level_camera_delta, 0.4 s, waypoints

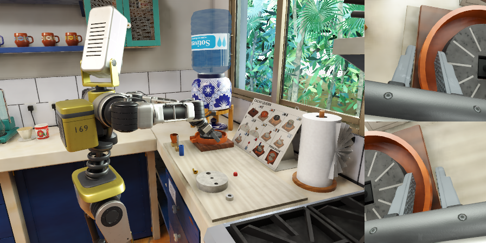R 174 454 1268, 63 76 15, 22 1 -98, 30. L 130 455 1441, 63 77 12, 20 -1 -98, 29. Base. Camera 531, -1 27 96, 100 4 0

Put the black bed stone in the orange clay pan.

R497498496501498501501 L498498504499502499501 B500500500
